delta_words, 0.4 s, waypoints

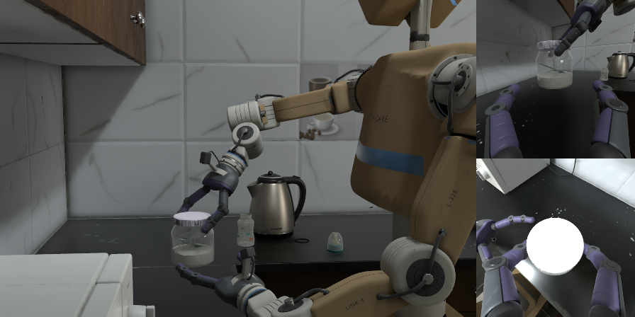R -96 279 1114, -51 72 -48, -68 0 73, 71, tips 0 -45 146, 0 43 146. L -51 342 1035, -50 -14 86, 86 0 50, 122, tips 0 70 146, 0 -69 147. Camera 485, 0 12 99, 100 0 0

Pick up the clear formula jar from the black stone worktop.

R up 1 away 1 close 15t500535492i500450483 L left 61 up 14 away 106 close 1t500499500i500500500
